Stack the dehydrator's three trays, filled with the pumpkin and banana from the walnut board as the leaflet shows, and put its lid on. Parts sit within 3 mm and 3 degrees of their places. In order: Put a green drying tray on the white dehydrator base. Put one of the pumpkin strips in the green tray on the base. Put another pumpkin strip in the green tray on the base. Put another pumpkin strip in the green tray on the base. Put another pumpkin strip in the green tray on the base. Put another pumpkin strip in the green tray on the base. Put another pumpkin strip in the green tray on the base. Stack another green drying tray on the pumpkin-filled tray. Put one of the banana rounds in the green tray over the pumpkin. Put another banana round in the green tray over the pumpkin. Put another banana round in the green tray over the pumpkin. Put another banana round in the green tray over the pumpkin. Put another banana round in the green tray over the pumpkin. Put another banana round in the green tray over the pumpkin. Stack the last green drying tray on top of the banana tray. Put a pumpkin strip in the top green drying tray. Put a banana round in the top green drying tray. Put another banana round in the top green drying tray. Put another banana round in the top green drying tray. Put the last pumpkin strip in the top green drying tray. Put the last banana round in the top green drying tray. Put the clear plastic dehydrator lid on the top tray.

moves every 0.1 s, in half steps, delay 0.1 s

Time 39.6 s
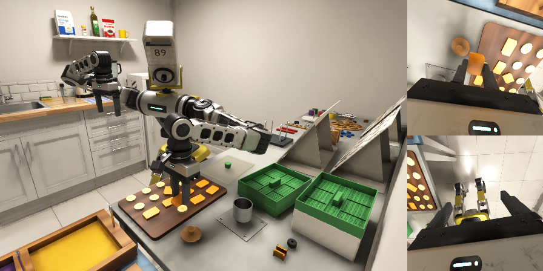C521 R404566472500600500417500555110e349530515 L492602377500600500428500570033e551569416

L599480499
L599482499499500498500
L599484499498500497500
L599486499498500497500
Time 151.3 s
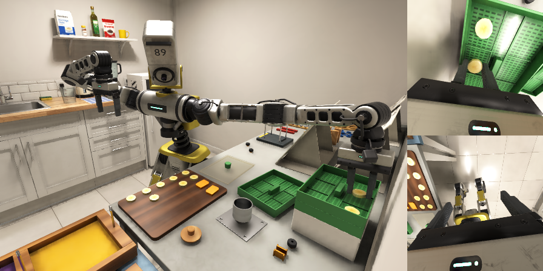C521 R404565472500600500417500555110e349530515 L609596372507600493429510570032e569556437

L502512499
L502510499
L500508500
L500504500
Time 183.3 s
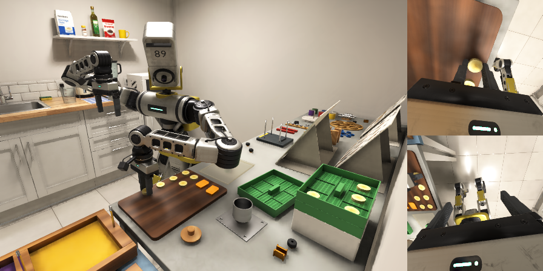C521 R404565472500600500417500555110e349530515 L451624417500600500428500570032e522578403

hold
L500500500500500500495
hold
L500500500500500500504
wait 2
L500496500
L500492500
L500488500
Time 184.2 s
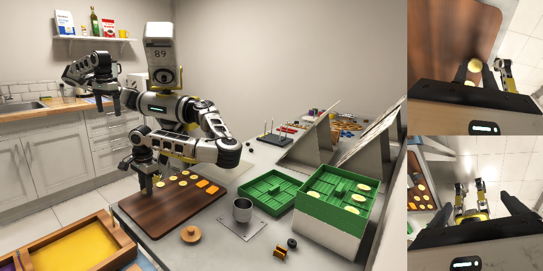C521 R404565472500600500417500555110e349530515 L451624417499600500428500570031e522578403

L500482500
L500474500
L504466499e499478498
L515462497
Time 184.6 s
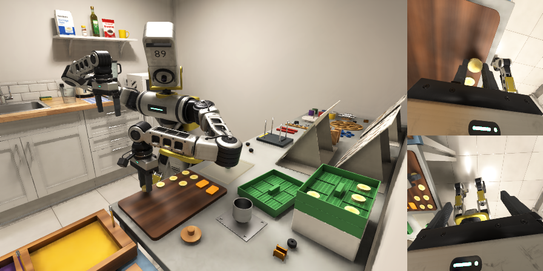C521 R404565472500600500417500555110e349530515 L452619417499600500428500570031e522575403

L528460494
L541458492
L556458488
L568462485
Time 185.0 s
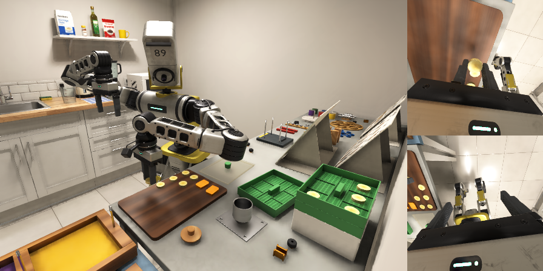C521 R403565472500600500417500555110e349530515 L459610415499600500428500570031e531570405

L580466483
L585468484
L585470487
L586474489
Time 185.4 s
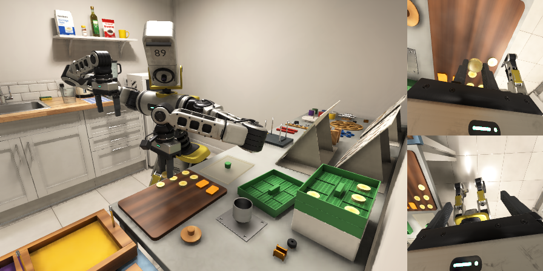C521 R404565472500600500417500555110e349530515 L476603412499600500428499570031e548566414

L589476489
L587476490
L586476492
L587478490
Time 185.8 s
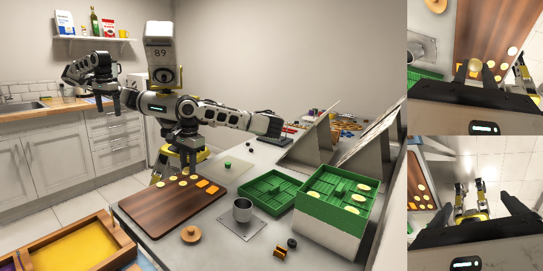C521 R404565472500600500417500555110e349530515 L498597410499600500428500570031e564562430

L589480489
L589480489e541494572
L587482490
L587486490e528486571
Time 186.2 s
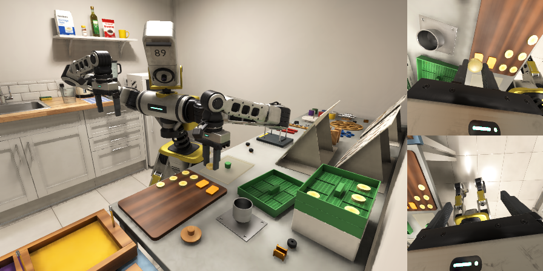C521 R404565472500600500417500555110e349530515 L515593408499600500428499570031e574560446

L590488491e521466576
L592488490e514452577
L591488488e507444570
L589488486e499444560
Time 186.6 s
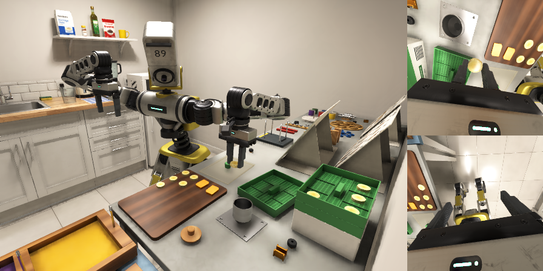C521 R404565472500600500417500555110e349530515 L534590406499600500428499570031e577551463

L592490487
L591492485
L591492482
L590494481500500497500
